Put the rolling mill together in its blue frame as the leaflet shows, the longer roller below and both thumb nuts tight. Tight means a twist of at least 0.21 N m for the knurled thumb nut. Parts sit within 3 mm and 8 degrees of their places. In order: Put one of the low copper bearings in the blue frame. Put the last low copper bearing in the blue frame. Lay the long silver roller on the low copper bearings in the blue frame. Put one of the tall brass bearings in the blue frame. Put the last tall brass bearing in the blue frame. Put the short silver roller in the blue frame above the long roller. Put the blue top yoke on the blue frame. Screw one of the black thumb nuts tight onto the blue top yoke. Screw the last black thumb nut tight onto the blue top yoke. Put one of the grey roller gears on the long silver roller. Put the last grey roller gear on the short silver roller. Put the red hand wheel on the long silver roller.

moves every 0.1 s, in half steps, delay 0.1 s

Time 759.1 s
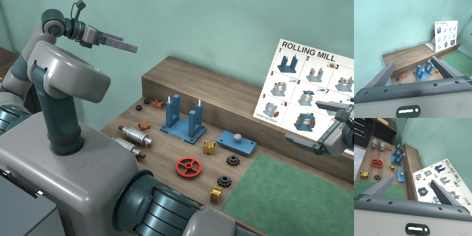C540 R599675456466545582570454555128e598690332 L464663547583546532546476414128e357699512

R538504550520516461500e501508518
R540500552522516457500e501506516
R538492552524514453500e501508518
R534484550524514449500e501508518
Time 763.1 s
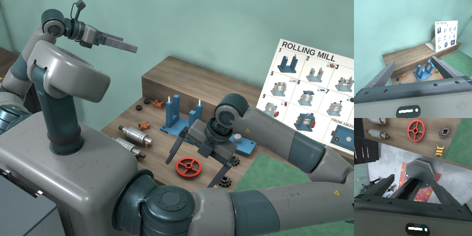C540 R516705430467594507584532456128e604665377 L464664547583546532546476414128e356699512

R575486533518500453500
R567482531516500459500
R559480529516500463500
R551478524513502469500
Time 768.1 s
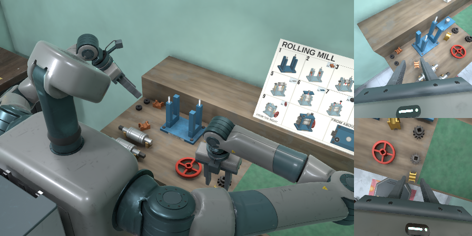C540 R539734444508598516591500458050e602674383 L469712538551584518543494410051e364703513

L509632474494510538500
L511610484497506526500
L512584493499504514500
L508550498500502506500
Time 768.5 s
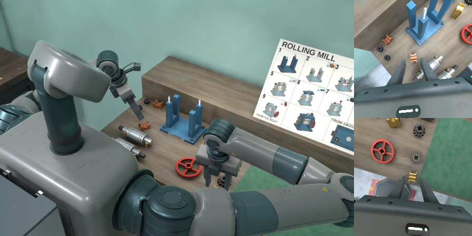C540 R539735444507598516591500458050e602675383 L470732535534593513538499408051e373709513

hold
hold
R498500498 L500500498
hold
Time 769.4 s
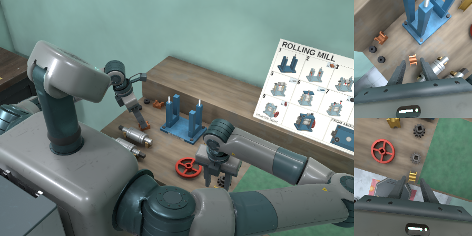C540 R539735444507598516591500458050e602675383 L473745535530595512538500407051e375713511

L510530502502500500500
hold
hold
hold
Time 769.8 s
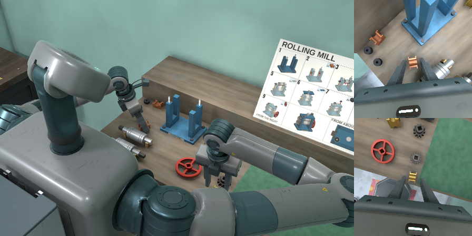C540 R539735444507598516591500458050e602675383 L475750536530595512538500407051e376715510

L500500498500500500460
L500500498500500500460
L498500498500500500461
hold
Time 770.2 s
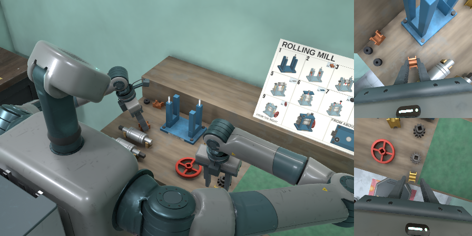C540 R539735444507598516591500458050e602675383 L475750536530595512538500407026e376715510

L498496498
L500474498
L500450498
L500434498
L500438498
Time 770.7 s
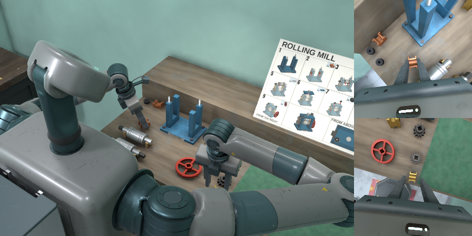C540 R539735444507598516591500458050e602675383 L475746536530595513538500407027e376714511

L500456496
hold
hold
hold
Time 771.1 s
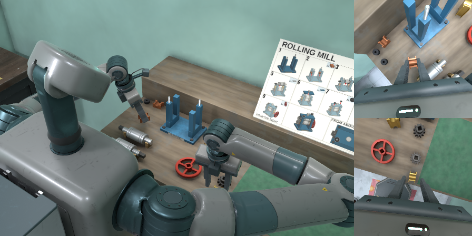C540 R539735444507598516591500458050e602675383 L475739536530595512538500407027e378711513

hold
L502476494500498500500
L511454486500494500500e525476519
L528434463500484500500e540450536
L547428442500476500500e558428547
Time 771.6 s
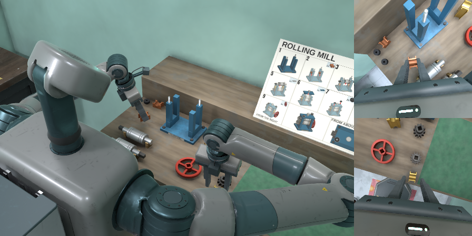C540 R539735444507598516591500458050e602675383 L476736535530595513539500408027e379709514

L569430435498468500500e582414552
L587436442498464500500e604408549
L598440452498462502500e618396545
L606440463500462500500e624386537
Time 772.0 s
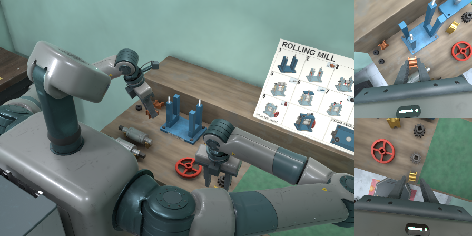C540 R539735444507598516591500458050e602675383 L486725526527595517553500415027e390697522

L611440475500464500500e627380528
L615442485500464498500e628392514
L614444499500466498500e626412499
L614450511502468498500e621422489
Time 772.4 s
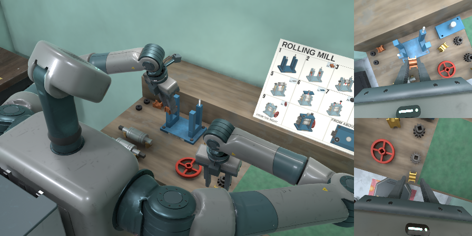C540 R539735444507598516591500458050e602675383 L504716522522595522570500429027e411677528

L603468518502472498500e607444483
L587490522502478498500e585466482
L557516514502486498500
L528530509
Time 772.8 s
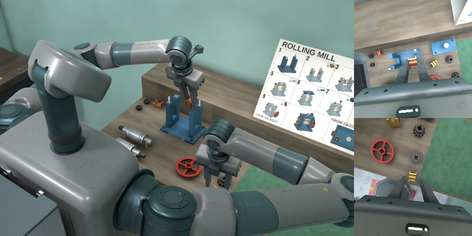C540 R539735444507598516591500458050e602675383 L522710524518595526581501442027e429666526

L508528502
hold
L498506498500500498500
L498500498
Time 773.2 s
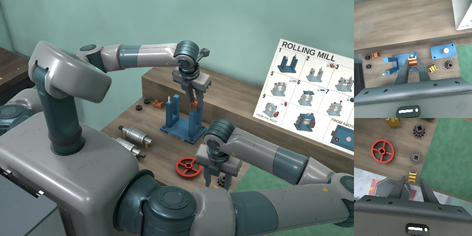C540 R539735444507598516591500458050e602675383 L526714526518595527583501444027e432668525

hold
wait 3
L496498500
hold
hold
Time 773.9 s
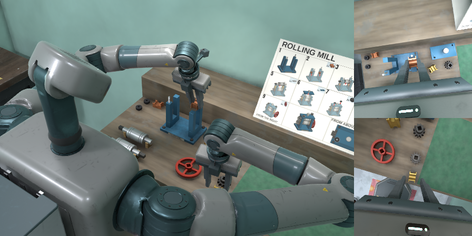C540 R539735444507598516591500458050e602675383 L526714526518595527583500444027e432668525

L496498498
hold
hold
L498504496
L496510496
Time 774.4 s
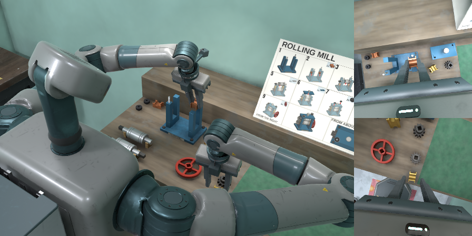C540 R539735444507598516591500458050e602675383 L525714526518595527583500444027e431668525

L496516496
L496520498
L498532498
L498548500
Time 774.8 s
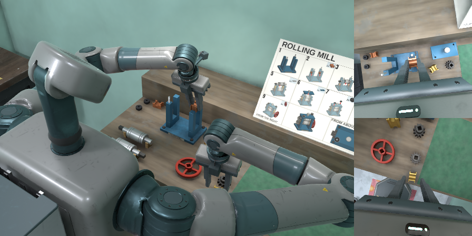C540 R539735444507598516591500458050e602675383 L525716525518595527583500444027e431669525

L498568500
L498578498
L498582498
L498580498
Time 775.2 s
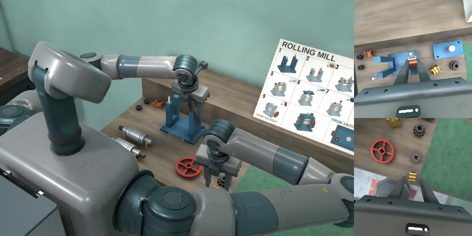C540 R539735444507598516591500458050e602675383 L525728525518595527583500444027e430675524

L498566498
L498546500
L498524500
L498510500
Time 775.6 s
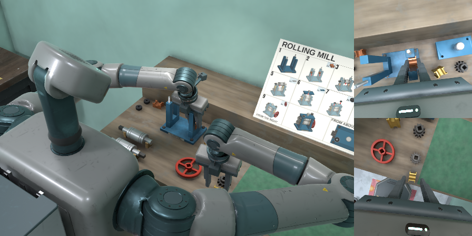C540 R539735444507598516591500458050e602675383 L525738525518595527583500444027e430682523

hold
hold
L498502500500500500516
hold
hold
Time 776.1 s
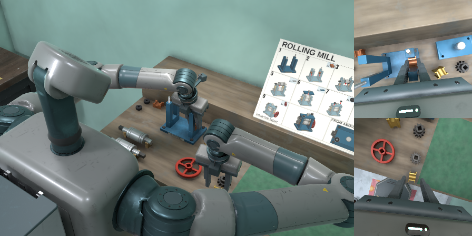C540 R539735444507598516591500458050e602675383 L525739525518595527583500444028e429682523

hold
L498484498
L498460498
L498426498
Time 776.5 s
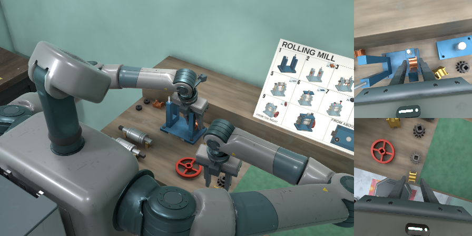C540 R539735444507598516591500458050e602675383 L525739526518595527583500444043e429682523

L498394498
L496374498
L492362500
L472370511500498500504
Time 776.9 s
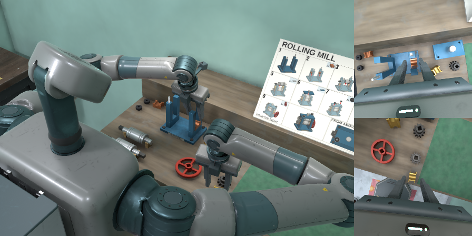C540 R539735444507598516591500458050e602675383 L525724526518595527583500444043e430674524

L439390525502496500500
L408412544502494500506
L390432553502494498500
L385456565502494498500
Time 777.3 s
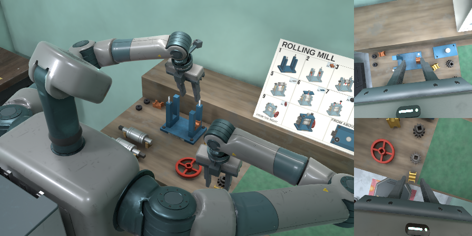C540 R539735444507598516591500458050e602675383 L520707528518594528584500445050e425664527

L391488573504492498500
L404524580
L420562581502494500500
L436588581502494500505
